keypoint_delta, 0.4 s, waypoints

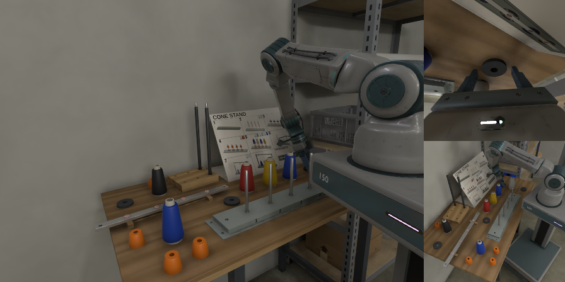R 423 374 993, 37 90 -22, 51 1 86, 76. Base. Camera 392, -1 23 97, 100 5 0

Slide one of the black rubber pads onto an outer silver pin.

R500500500528500548472499452 B500500501
